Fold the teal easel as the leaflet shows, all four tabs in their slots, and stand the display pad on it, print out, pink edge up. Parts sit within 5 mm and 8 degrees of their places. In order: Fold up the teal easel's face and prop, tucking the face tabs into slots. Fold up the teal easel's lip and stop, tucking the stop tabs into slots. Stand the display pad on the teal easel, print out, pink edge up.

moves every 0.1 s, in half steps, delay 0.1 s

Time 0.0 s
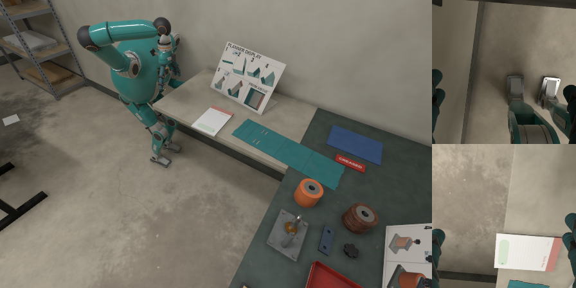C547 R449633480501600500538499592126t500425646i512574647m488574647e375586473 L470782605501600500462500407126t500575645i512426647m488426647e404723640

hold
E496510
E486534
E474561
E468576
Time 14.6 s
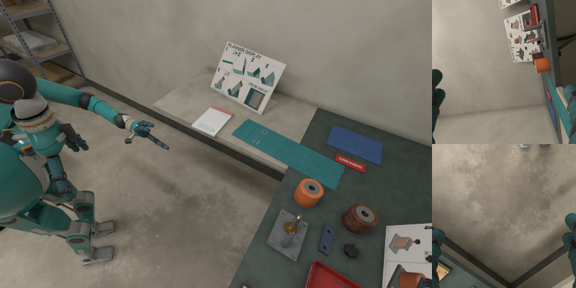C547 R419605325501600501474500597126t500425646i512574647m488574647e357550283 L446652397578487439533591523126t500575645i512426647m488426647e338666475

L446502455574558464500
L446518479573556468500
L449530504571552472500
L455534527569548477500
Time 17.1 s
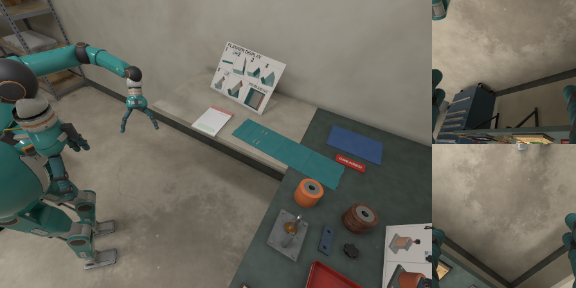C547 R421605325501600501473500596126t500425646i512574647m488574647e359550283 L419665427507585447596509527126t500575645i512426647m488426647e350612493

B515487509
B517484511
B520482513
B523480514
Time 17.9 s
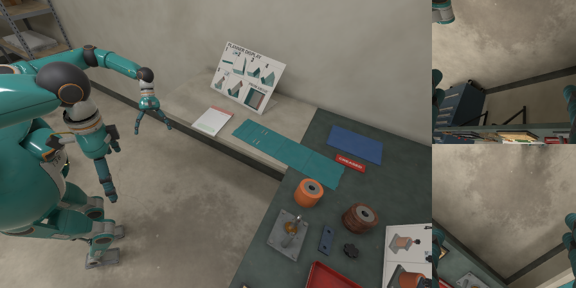C547 R445605324501600501466500594126t500425646i512574647m488574647e386550278 L436666426511584448594509534126t500575645i512426647m488426647e362612487

B535470522
B537469523
B538467524
B539465524
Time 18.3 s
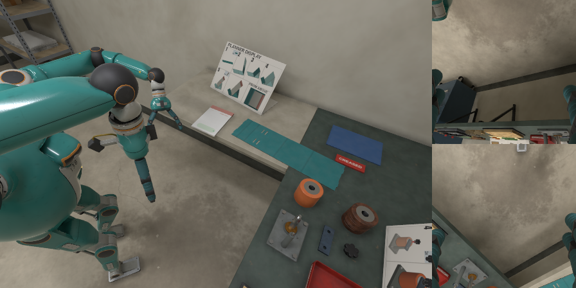C547 R466605325501600501460500592126t500425646i512574647m488574647e410550275 L450665426514585448591509540126t500575645i512426647m488426647e372612482

B541464525
B542464526
B544463527
B544462527
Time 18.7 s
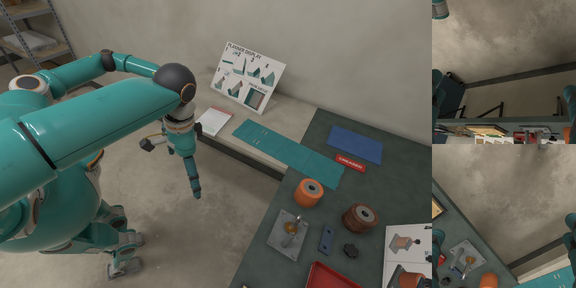C547 R490605327501600501454499589126t500425646i512574647m488574647e438550274 L467665427518585450588509547126t500575645i512426647m488426647e385612477

B545461528
B545461528
B546461528
B546461528
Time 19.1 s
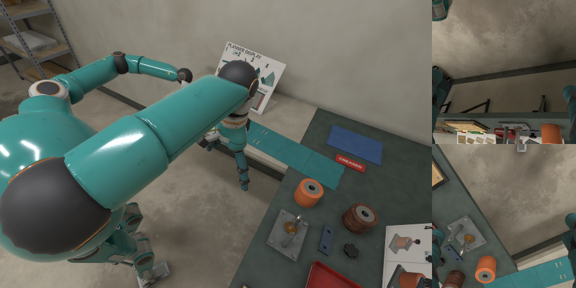C547 R517605333501600501446499584126t500425646i512574647m488574647e469550275 L486665430522585451584509554126t500575645i512426647m488426647e399612473

B545461528
B545461528
B544461527
B543462527
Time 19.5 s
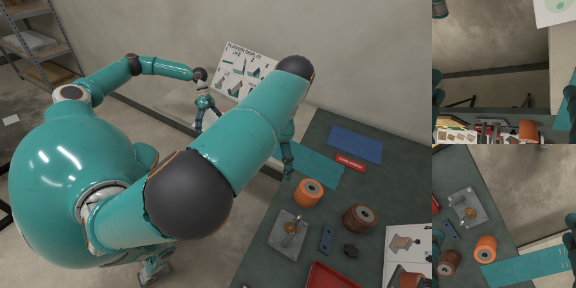C547 R543605340500600501439500580126t500425646i512574647m488574647e501550278 L504666434526585453579509561126t500575645i512426647m488426647e414612470

B542464526
B541465526
B540466525
B539466524
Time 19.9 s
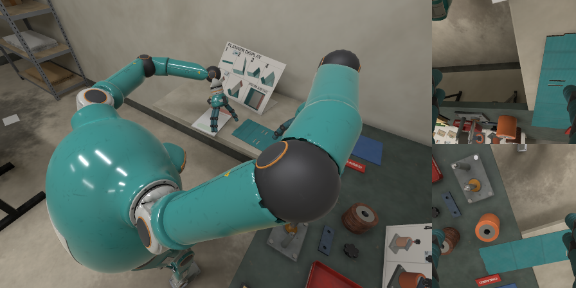C547 R570605351500600501433500574126t500425646i512574647m488574647e537550286 L522666441530585456573509568126t500575645i512426647m488426647e432612468

B537468522
B534470521
B532472520
B530473519
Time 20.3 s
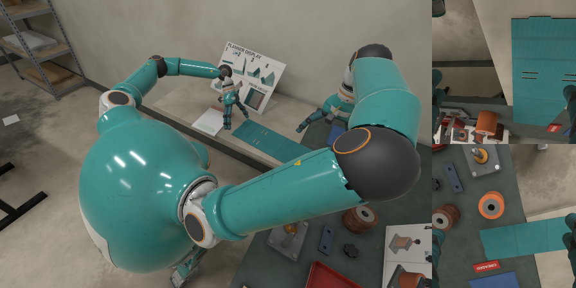C547 R590605360500600501428499569126t500425646i512574647m488574647e560550293 L537666447533585458568509572126t500575645i512426647m488426647e444612468

B528475518
B526477516
L500500500 B523480514
B520482513
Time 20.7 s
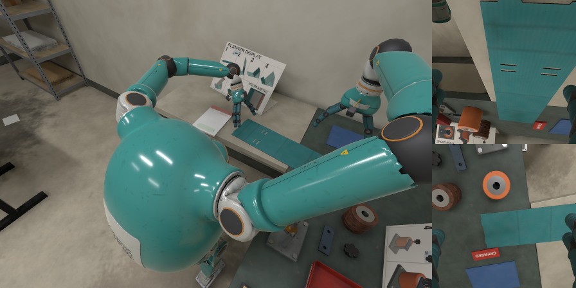C547 R605605368500600501424499565126t500425646i512574647m488574647e577550299 L547666452535585460565509576126t500575645i512426647m488426647e453612468

B518485511
B515487509
B512489507
B509492506
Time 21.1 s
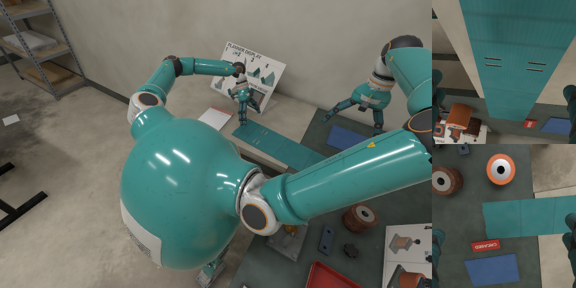C547 R613605373500600501422499563126t500425646i512574647m488574647e587550303 L553666455536585461562509578126t500575645i512426647m488426647e458612469

B506495504
B503497502
hold
hold
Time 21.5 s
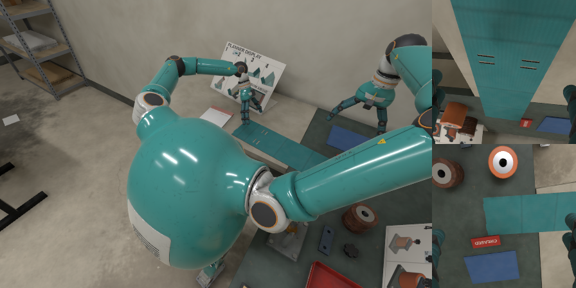C547 R616605375500600501422499562126t500425646i512574647m488574647e590550304 L555666457537585461561509578126t500575645i512426647m488426647e459612469

hold
hold
hold
E503500
E521500
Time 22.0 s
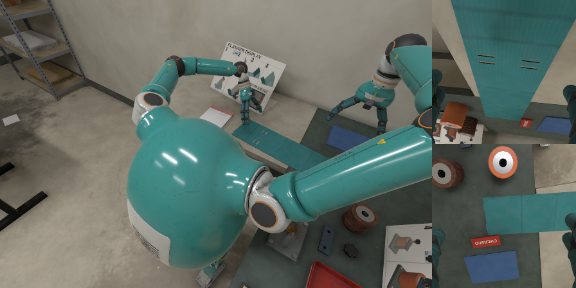C547 R616605375500600501422500562126t500425646i512574647m488574647e590550304 L555666456537585461561509578126t500575645i512426647m488426647e459612469

E551500
E581500
E598500
E593500
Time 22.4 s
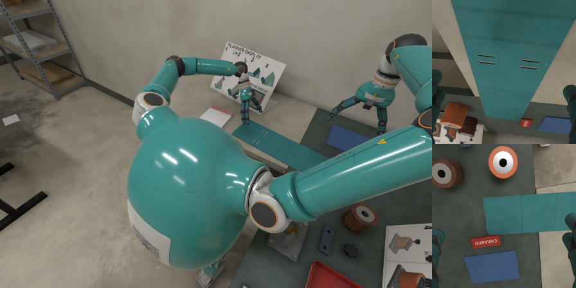C547 R616605375500600501422499562126t500425646i512574647m488574647e590550304 L555666456537585461561509578126t500575645i512426647m488426647e459612469

E569500
hold
hold
hold
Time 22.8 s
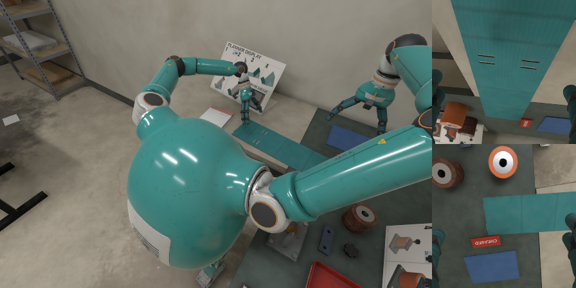C547 R616605375500600501422499562126t500425646i512574647m488574647e590550304 L555666456537585461561509578126t500575645i512426647m488426647e459612469

hold
hold
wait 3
R503498497500498500500
R509494492503496500500
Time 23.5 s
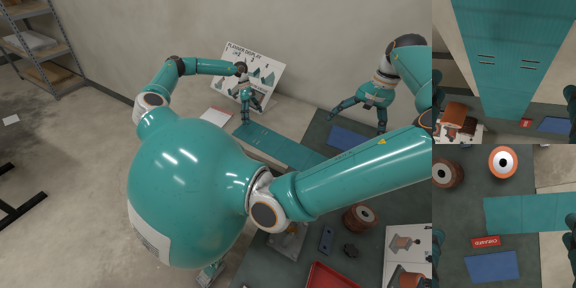C547 R616605375500600501421500562126t500425646i512574647m488574647e590550304 L555666456537585461561509578126t500575645i512426647m488426647e459612469

R515490486504494498500e500502484
R520488480506490500500e499500480
R527484476506486500500e501504474
R532482470508484499500e502506470
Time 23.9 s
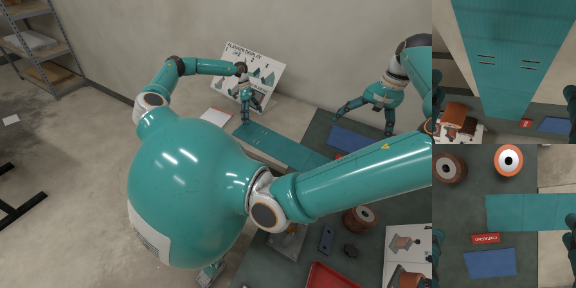C547 R620602371501600505417498556126t500425646i512574647m488574647e590551300 L555665457537585461561509578126t500575645i512426647m488426647e459611469

R536484465508482499500e504510466
R537482461510478498500e505512461
R540482455510474498500e505514459
R544488451511472496500e506518457
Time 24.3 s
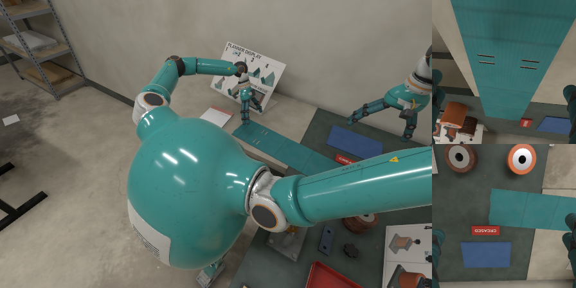C547 R627599364500599512410495544126t500425646i512574647m488574647e591553294 L555665457537585461561509578126t500575645i512426647m488426647e459612469

R546492448513468498500e509524454
R545496446513466498500e511528454
R543502445514462496500e512530457
R543510445517460496500e513534458
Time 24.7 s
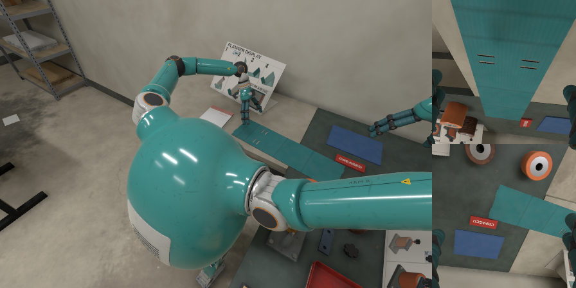C547 R637598353498598521402494520126t500425646i512574647m488574647e593558284 L555665456537585461561509578126t500575645i512426647m488426647e459612469

R542518449517456496500e518540462
R538522454515454495500e521544465
R537532458517450493500e524548470
R536544465519448493500e527552476
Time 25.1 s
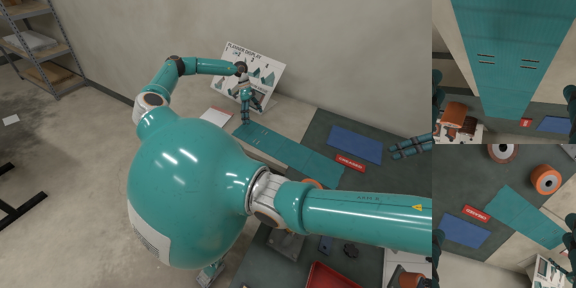C547 R645602342492594532401497486126t500425646i512574647m488574647e597566275 L555665456537585461561509578126t500575645i512426647m488426647e459611469

R540554476519446490500e530558484
R542562489521446489500e538566493
R540572506520444486500e541568505
R535578523519440485500e542568516
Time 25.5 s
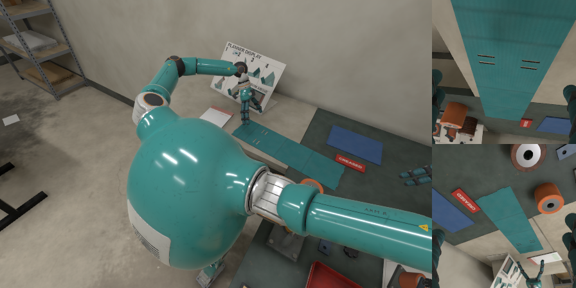C547 R654614338484589542415509449126t500425646i512574647m488574647e604579271 L555666456537585461561509578126t500575645i512426647m488426647e459612469

R528580538517438483500e547568531
R519574554516436482500e544560541
R512564564516436479500e538544547
R505564573516434479500e535540557
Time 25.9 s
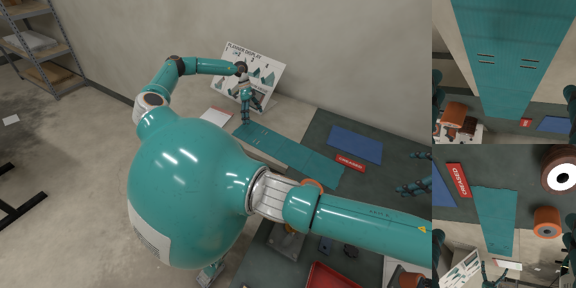C547 R659632350474586543454529416126t500425646i512574647m488574647e615596280 L555665456537585461562509578126t500575645i512426647m488426647e459611469

R499558579513434479500e532532566
R495534581513436477500e524518564
R488540580509438478500e523514571
R485530580507438477500e519506573
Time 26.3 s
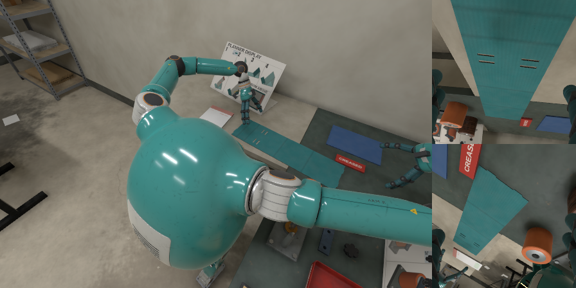C547 R658643367468587536504539408126t500425646i512574647m488574647e622601296 L554666456536585461561510578126t500575645i512426647m488426647e459612469

R486514576508442475500e511498563
R484514569506446478500e508496563
R485508562504450480500e505492561
R486500555503456481500e502488552
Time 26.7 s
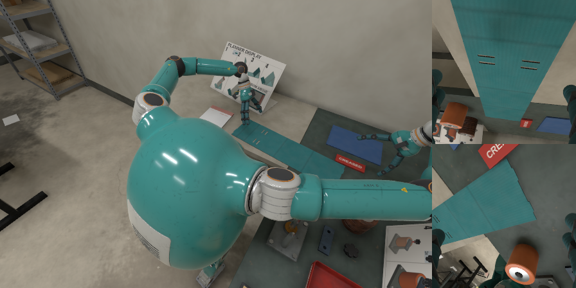C547 R655645380469591528542540419126t500425646i512574647m488574647e623601307 L555666456537585461561509578126t500575645i512426647m488426647e459612469

R487500548502460483500e500488548
R490498542502466486500e498488541
R492494533502472489500e498486533
R493496526501478490500e497490524
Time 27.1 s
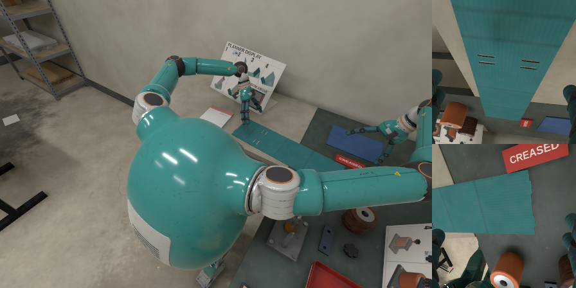C547 R652645391473594521570534437126t500425646i512574647m488574647e623597319 L555666456537585461561509578126t500575645i512426647m488426647e459612469

R495496517499484492500e498494517
R496496510500490494500e498496509
Re499498504
hold
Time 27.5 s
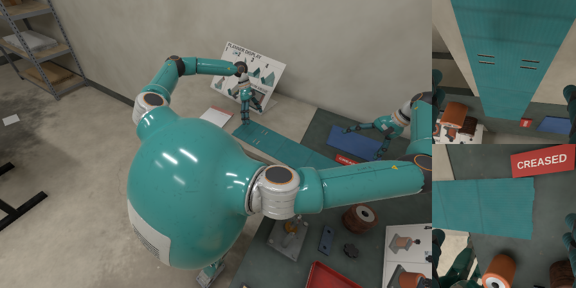C547 R652644393476595518576530443126t500425646i512574647m488574647e623597322 L555665456537585461561509578126t500575645i512426647m488426647e459611469

hold
hold
R504542496501500501500t500502500i500498500m500498500 L505518494t500497500i500503500m500503500
R509584490504500504500t500511500i500489500m500489500 L509536490500498500500t500489500i500511500m500511500
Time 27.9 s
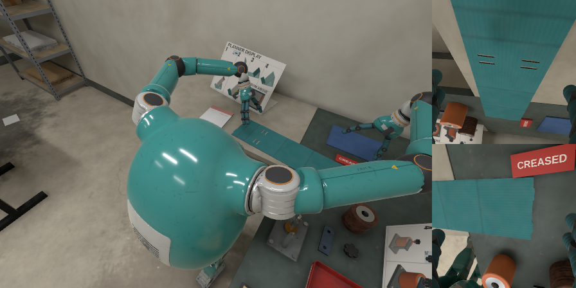C547 R652647393475595519576531443126t500425646i512573647m488573647e623598321 L555667456537585461561509578126t500574646i512427647m488427647e459612469

R512606487503500505500t500512500i500488500m500488500 L513548488t500488500i500512500m500512500
R513598488503500505500t500510499i500489499m500489499 L513542488t500490500i500511500m500511500
R509584490t500507499i500490499m500490499 L511536491t500492500i500511500m500511500
R505566491501502501500t500506500i500489500m500489500 L507530493500498500500t500494500i500511500m500511500
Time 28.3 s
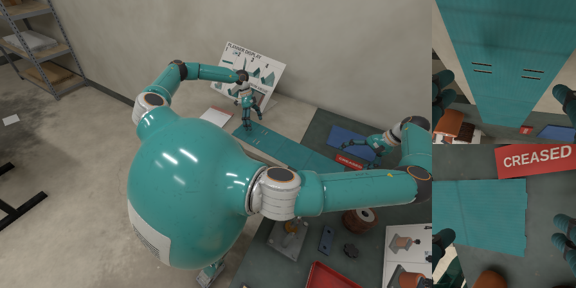C547 R654668391472594521575535443102t500439645i512558647m488558647e624608320 L558676454537585461561510579102t500561646i512441647m488441647e462617468

R505548494t500506500i500488500m500488500 L505522494t500494500i500511500m500511500
R504534496501500501500t500506500i500487500m500487500 L504516496t500494500i500511500m500511500
R503518497t500508500i500488500m500488500 Lt500493500i500511500m500511500
Rt500508500i500488500m500488500 Lt500492500i500510500m500510500
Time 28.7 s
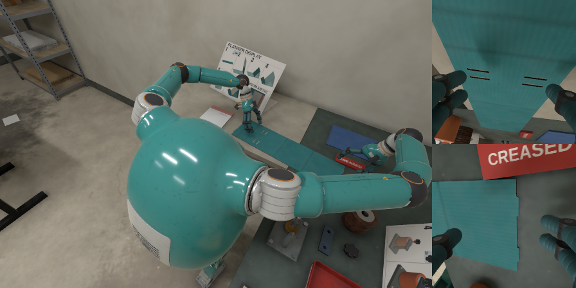C547 R655676390471593522574536443080t500447646i512544646m488544646e624612320 L559680453537585462560510579081t500553646i512455647m488455647e463619468

Rt500509500i500488500m500488500 Lt500492500i500505500m500505500
Rt500509500i500488500m500488500 Lt500491500i500504500m500504500
Rt500509500i500488500m500488500 Lt500491500
Rt500509500i500488500m500488500 Lt500499499i500504499m500504499
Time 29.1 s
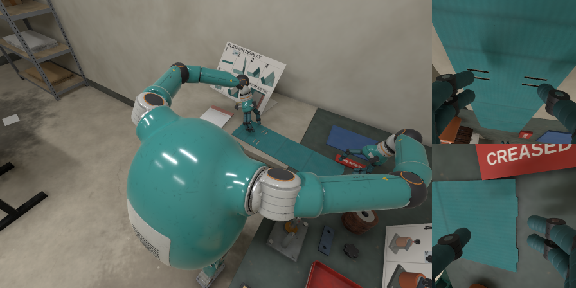C547 R655676390471593522574536443059t500456646i512532647m488532647e624612320 L558679453537585462560509579066t500544646i512461647m488461647e463619468

Rt500512500i500488500m500488500 Lt500489498i500512498m500512498
Rt500512500i500495500m500495500 Lt500497500i500502500m500502500
Rt500512500i500495500m500495500 Lt500487498i500506499m500506499
Rt500512500i500496500m500496500 Lt500502501i500494501m500494501
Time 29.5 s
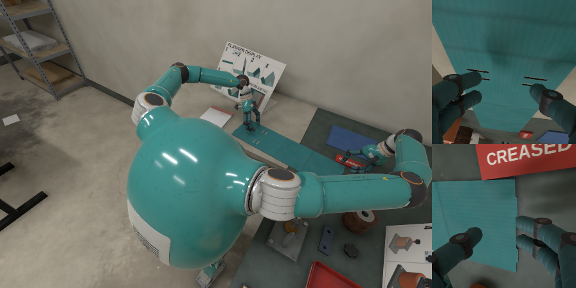C547 R655676390471593522574536443032t500471646i512520647m488520647e624612320 L558679453537585462560510579051t500536645i512467646m488467646e463619468

Rt500503500i500499500m500499500
Rt500508498i500492498m500492498 Lt500506501
Rt500517494i500485495m500485495
Rt500525489i500480492m500480492
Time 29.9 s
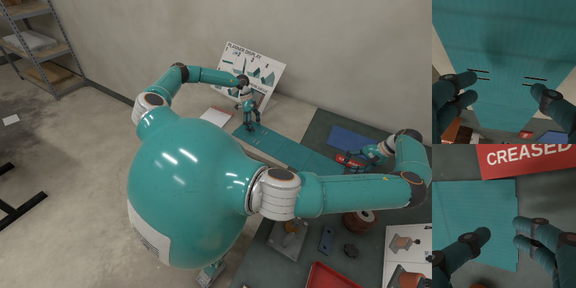C547 R655676390471593522574536443019t500479645i512515646m488515646e624612320 L558679453537585462560510579058t500538646i512463647m488463647e463619468

Rt500499502i500505502m500505502
R493514493501500501500t500491505 L508514497
R479538484 L523538489500502500500
R473550476501502501500 L527548484
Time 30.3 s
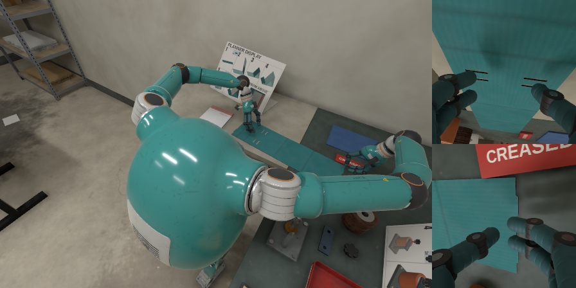C547 R654678389471593522574537444012t500485644i512514646m488514646e624612319 L560682452537585462560510579059t500539646i512462647m488462647e464619468

R474544475501502501500i500502500m500502500 L519538487
R480534480501500501500 L508526494501500499500
R488528489 L500526497
R496520496 L498528496
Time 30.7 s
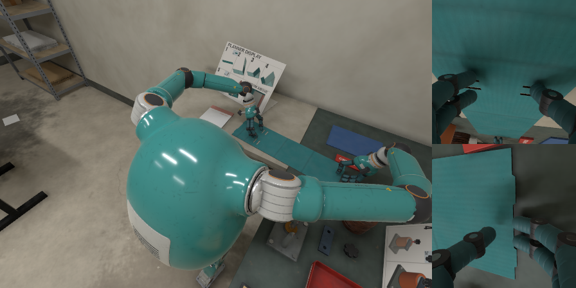C547 R649687384470593523574538444017t500482645i512517646m488517646e624615311 L564687451539584462561508579058t500537645i512462646m488462647e468624466

R500510500 Lt500503501
hold
Lt500505501
Ri500503502m500503502
R497504503500500503500i500504502m500504502 Lt500505501i500501501
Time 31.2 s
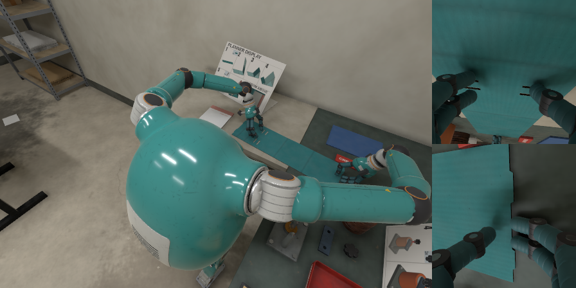C547 R649688384471593523574538444015t500482645i512515645m488514645e624615311 L564687451539584462561507579058t500537645i512461646m488462647e468624466

R493500505503500505500 L498528496t500506502
R490500505506500511500i500505502m500505502e500498497
R492500506511500515500m500505502 Lt500507502
R495502506513500519500
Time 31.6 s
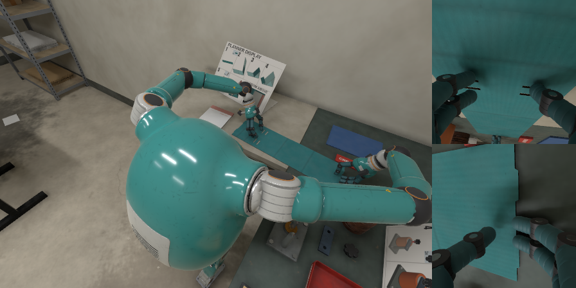C547 R647687384465590528571544445019t500482645i512518647m488518647e624615311 L564687451539584463561507579058t500537645i512461646m488462647e468624466

R495502506516500522500 Lt500508502i500501502
R493504507512498516500i500501501m500501501
R493506507508498509500i500500501m500499501 Lt500509502i500501502
R492506509i500499501
